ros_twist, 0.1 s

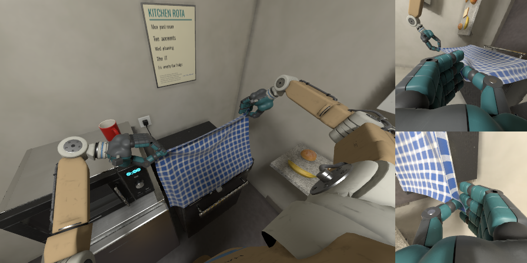R 557 -700 359, 58 4 -81, 81 -7 58, 0, tips 0 -13 180, 43 7 184, 14 7 184, -14 7 184, -43 7 184. L 512 -114 376, -16 -92 -36, -33 40 -86, 0, tips 0 16 180, 43 -4 183, 14 -4 183, -14 -4 183, -43 -4 183. Head -31 39. Camera 92 -52 798, 66 -40 -64, -52 -85 0

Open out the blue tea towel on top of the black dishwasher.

right_twist: {linear: {x: 0.101, y: -0.008, z: -0.036}, angular: {x: -0.23, y: -0.23, z: -0.57}}
right_gripper: {position: 0.000}
right_thumb: {thumb_x: 0.000, thumb_y: 0.000, thumb_z: 0.000}
right_index: {index_x: 0.000, index_y: 0.000, index_z: 0.000}
right_middle: {middle_x: 0.000, middle_y: 0.000, middle_z: 0.000}
right_ring: {ring_x: 0.000, ring_y: 0.000, ring_z: 0.000}
right_little: {little_x: 0.000, little_y: 0.000, little_z: 0.000}
left_twist: {linear: {x: 0.073, y: -0.009, z: -0.013}, angular: {x: 0.13, y: -0.14, z: 0.27}}
left_gripper: {position: 0.000}
left_thumb: {thumb_x: 0.000, thumb_y: 0.000, thumb_z: 0.000}
left_index: {index_x: 0.000, index_y: 0.000, index_z: 0.000}
left_middle: {middle_x: 0.000, middle_y: 0.000, middle_z: 0.000}
left_ring: {ring_x: 0.000, ring_y: 0.000, ring_z: 0.000}
left_little: {little_x: 0.000, little_y: 0.000, little_z: 0.000}
head: {pan: 0.00, tilt: 0.00}
